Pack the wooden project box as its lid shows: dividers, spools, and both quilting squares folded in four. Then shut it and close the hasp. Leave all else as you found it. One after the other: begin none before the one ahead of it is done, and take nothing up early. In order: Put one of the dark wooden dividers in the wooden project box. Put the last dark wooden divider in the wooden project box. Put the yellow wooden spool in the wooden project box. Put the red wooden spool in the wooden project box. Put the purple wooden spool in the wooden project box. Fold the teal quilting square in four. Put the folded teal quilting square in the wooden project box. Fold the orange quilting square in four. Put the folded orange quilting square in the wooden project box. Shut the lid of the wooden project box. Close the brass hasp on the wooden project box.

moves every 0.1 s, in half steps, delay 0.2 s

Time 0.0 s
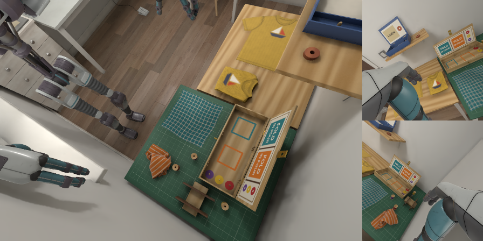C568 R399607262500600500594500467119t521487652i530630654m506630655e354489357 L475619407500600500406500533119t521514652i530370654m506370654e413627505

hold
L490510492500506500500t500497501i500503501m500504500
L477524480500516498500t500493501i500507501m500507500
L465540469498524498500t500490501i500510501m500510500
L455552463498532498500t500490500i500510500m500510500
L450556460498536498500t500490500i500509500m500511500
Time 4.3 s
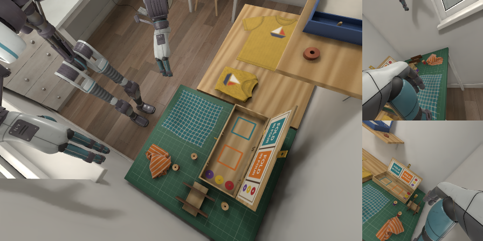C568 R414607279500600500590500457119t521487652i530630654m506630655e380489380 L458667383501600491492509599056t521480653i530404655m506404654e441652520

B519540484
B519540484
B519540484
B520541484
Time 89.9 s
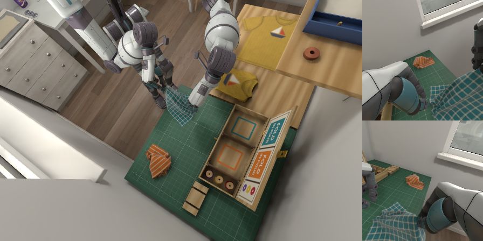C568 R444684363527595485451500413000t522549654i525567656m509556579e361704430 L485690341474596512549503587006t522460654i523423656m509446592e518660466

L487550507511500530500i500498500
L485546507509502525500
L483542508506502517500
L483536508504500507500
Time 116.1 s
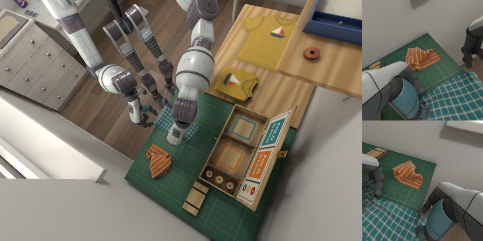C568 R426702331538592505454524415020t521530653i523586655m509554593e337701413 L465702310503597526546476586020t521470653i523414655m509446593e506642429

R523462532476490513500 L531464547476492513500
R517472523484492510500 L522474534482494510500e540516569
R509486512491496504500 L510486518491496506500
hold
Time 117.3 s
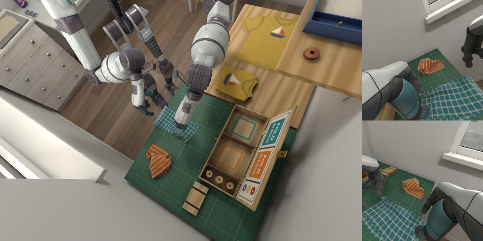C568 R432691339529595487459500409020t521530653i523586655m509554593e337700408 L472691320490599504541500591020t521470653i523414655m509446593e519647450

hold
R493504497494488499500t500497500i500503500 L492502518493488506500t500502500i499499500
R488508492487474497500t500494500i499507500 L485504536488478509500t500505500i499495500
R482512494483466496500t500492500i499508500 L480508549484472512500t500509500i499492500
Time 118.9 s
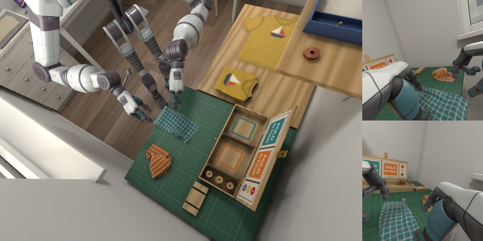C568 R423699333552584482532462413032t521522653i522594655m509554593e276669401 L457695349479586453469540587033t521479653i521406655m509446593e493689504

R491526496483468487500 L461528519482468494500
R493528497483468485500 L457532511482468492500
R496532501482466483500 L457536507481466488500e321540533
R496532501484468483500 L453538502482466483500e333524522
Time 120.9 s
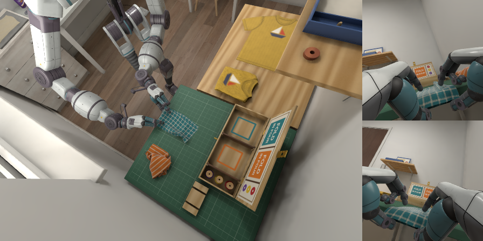C568 R430719329581558503556424468032t521522653i522594655m509554593e284672393 L442718347540558429444576531033t521479653i521406655m509446593e430705507

R503502497t500493500i500507500 L503502497t500506500i500494500
R504506499t500490500i500510500 L504506499t500509500i500491500
R504506499t500492500i500508500 L504506499t501509500i500492500
R505506497 L503506497
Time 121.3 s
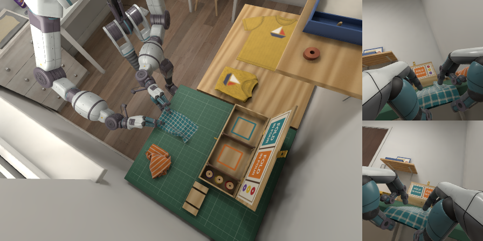C568 R431720329581558503556424468042t521515653i522601655m509554593e285672392 L442719346540558429444576531041t521484653i521400655m509446593e430705506

R505506497 L505506497t500503500
R503506497 L503508497
R502506500 L504506499
R502506500 L502504500
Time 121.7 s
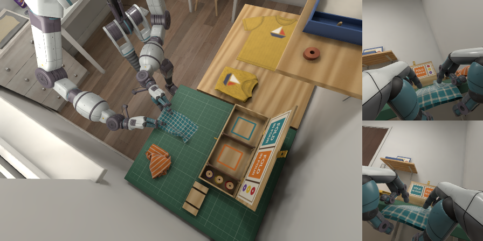C568 R432721328581558503556423468048t521511653i522605655m509554592e286673392 L443720346540558429444576531049t521490653i521395655m509446593e431705506

hold
hold
Rm499500502
Lm499500500
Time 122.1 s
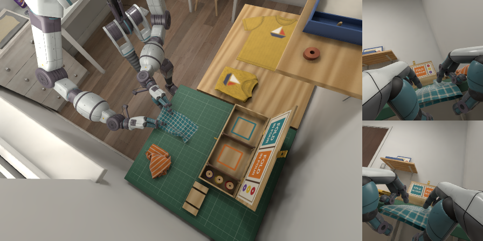C568 R432721328581558503556424468049t521511653i522605655m508555592e287673392 L444721346540558429444576531049t521490653i521395655m509445593e431705506

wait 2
Rm500499502
Lm500500499
Rm501499502 L502502498
R502504498500498500500
L502500498m501500500
R504506499
Rm500500502 Lm500501501
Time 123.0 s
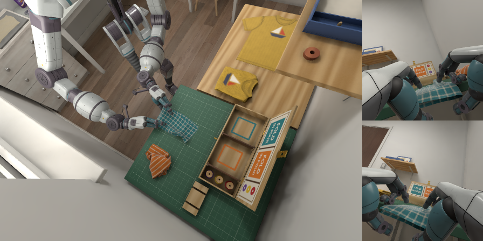C568 R432721328581559503556423469048t521511653i522605655m509554593e286673391 L444721346540558429444576531049t521490653i521395655m509445592e431705505

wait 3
Rm499501502
R504504499t500504500i500497500m499501501 L502500498t500497500i500501500
R505500497t500505500i500495500 L503496497t500495500i500503500
R505496497t500505500i500495500m500500501 L505492497
R502494498t500504500i500495500 L502492498t500496500i500503500
R498492500t500504500i500495500 L498494500t500496500i500504500
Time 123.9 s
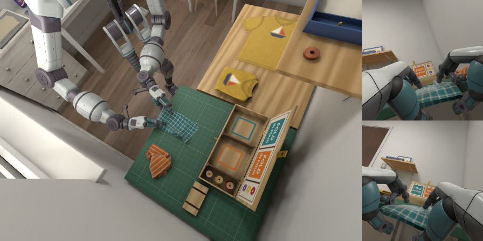C568 R432721328581559503556424469043t521514653i522602655m508555593e287673391 L444720345540558429444576531045t521486653i521397655m508446593e431705505

R495492503t500504500i500495500 L495494503
R495494503t500504500i500495500 L495494503t500496500i500504500
R493496504t500504500i500495500 L493494504t500496500i500505500
R493496506t500504500i500495500 L493494504i500506500
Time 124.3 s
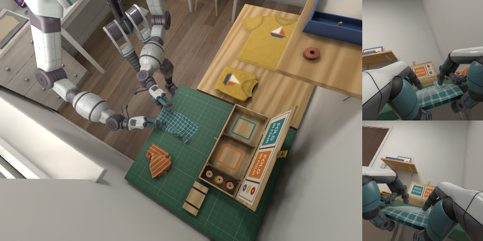C568 R432719328581559503556424469036t521519653i522596655m508554593e286672391 L444719346540558429444576531038t521482653i521401655m508446593e431705506

R493494506t500504500i500495500 L493494506t500501500i500506500m500499500
R493494504t500504500i500495500 L493494506i500507500
R493494504t500504500i501495500 L493494504i501507500
R493496504t500504500i501495500 L493496504i501507500
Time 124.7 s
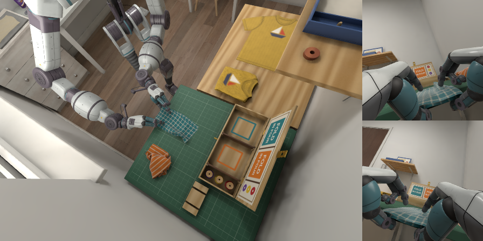C568 R430718329581559503556424469028t521523653i522590655m508554593e284671392 L442717346540558429444576531034t521481654i522408655m508446593e430705507

R495496503t500504500i500495500 L495496503i501507500
R495496503t500504500i500495500 L497496503i500507500
R496494501t500504500i500495500 L496494501i500507500
R496494501t500505500i501495500 L494496501i501507500
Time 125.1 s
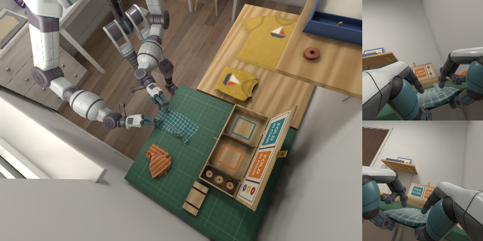C568 R429717330581558503556424469020t521528653i523584655m508554593e282670392 L441716347540558429444576531030t521482654i523417655m508445593e429705507

R496496501t500505500i501495500 L495496503i501507500
R495496503t500505500i501495500 L497496503i501507500
R497494503t500505500i500495500 L497494503i501507500
R497494503t500505500i500495500 L497494503i501507500
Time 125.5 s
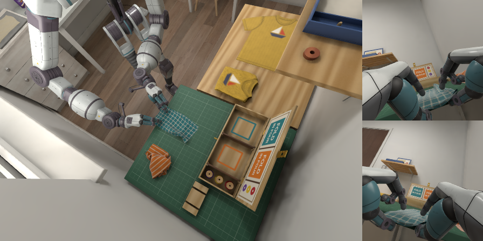C568 R428716330581559503556424469012t522534653i524578655m508554593e281669392 L440715348540558429444576531026t521482654i524425655m508445593e428705508

R497496503t500505500i501495500 L497494503i501507500
R495496503t500505500i501495500 L497496503i501507499
R497496503t500505500i501495500 L496496501t500495500
R498496500t499505500i500495500 L496496501t501490499i501505498m500500499
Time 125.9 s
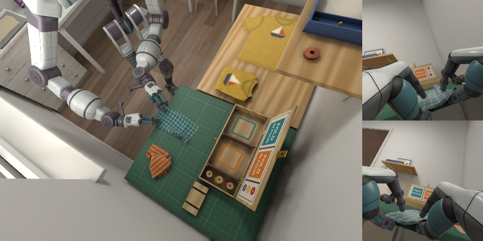C568 R427715331581559503556424469003t522540653i524572655m508554593e280668393 L439714348540558429444576531022t521482654i525433656m508445593e427705508

R498494500t499505500i500495500 L498494500t500494500i500502500m500501500
R498494500t500505500i501495499 Lt500494500i500501500
R498496500t500505500i501495499 L500496500t500493500
R500496500t501506500i501495499 L498496502t500492500
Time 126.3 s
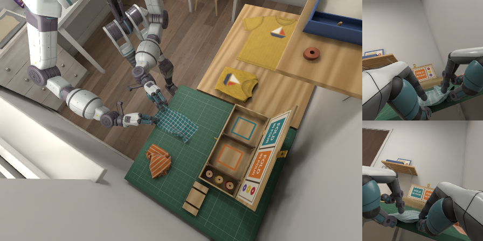C568 R427714331581559503556424469000t521546654i525566655m508554593e279668393 L439713348540558429444576531011t522474653i526439654m508446593e427704508

Rt500507499 Lt500492500m500499500
Rt501507498 Lt500493500
Rt501512496i501488496m500500497 Lt500493500
Rt502517494i503482494m500499496 Lt500493500
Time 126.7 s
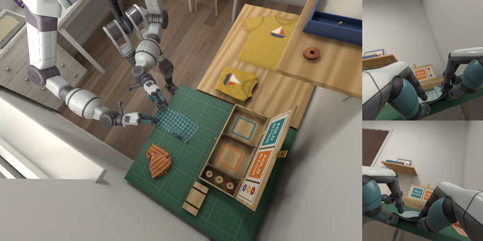C568 R427713331581559503556424469000t521547655i525567656m508554593e279667392 L438712349540558429444576531002t522465653i526439654m508446593e427704509

Rt502518494m500500496 Lt500494500
Rm500500496 Lt500494500
Rt502519494i502483494m500500496 Lt500493500
Rm500500496 Lt500493499i500498500
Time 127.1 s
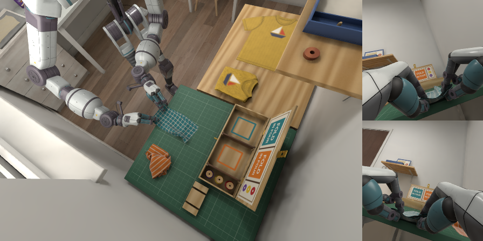C568 R427713331581558503556424469000t521546654i526566655m508554589e279667392 L438712349540558429444576531000t522458654i526438654m508445593e427704509

Rm500500496 Lt500492499
Rm500500496 Lt500492499
Rm500500496 Li499500500
Lt500497499i500502499
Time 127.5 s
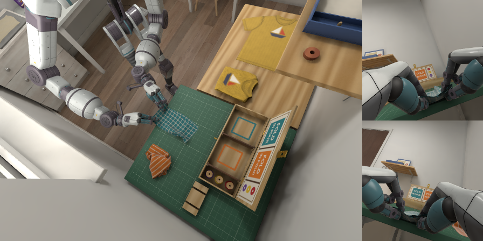C568 R427713331581558503556424469000t521546654i526566655m508554583e279667392 L438712349540558429444576531000t521453654i525433655m508445593e427704509

Rm500501498 Lt501491497i501510497m500500498
L502498498t502486495i503515495m500501496
R507482496m500502499 L509482494t502483494i503517494
R518460490 L518460490m500500496
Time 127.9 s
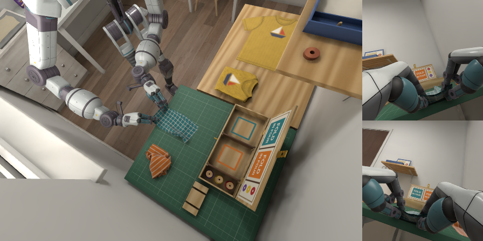C568 R427713331581558503556424469000t521546654i526566655m508555580e279667392 L438712349540558429444576531000t521452654i525433655m508445591e427704508

R531434483502500502500 L531436483502500502500m500500496
R539420479503500503500 L540420479503500503500m500500496e519502475
R546410478501500504500 L547410480501500504500m500500496e554502464
R551410481501500504500 L552410483501500504500m501500496e557500463
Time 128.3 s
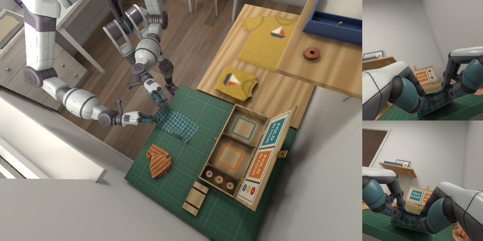C568 R432701328581559504557424468000t521546654i526565655m508556579e279662384 L444700345539559430443576532000t521452654i525433655m508446586e428705505

R557410488503500503500 L559412487503500503500m501500496e575496461
R560412493 L561412491m500500496e582494462
R565416496500500502500 L566416494500500502500m500499497e602488461
R569418497501500504500 L567420496501500504500e594484463
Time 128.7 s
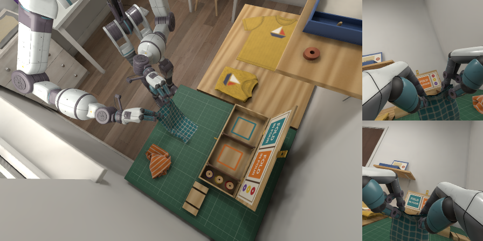C568 R444682325579561505559426467000t521546654i526566655m508556579e282652369 L456681342538561431441574533000t521452654i525433655m509446581e443704497

R565422498 L567424498m500499499e581482466
R559430497502500502500 L561430499503500503500e587476469
R555436500 L557436500e585474469
R559434499500500502500 L559436499e584470472
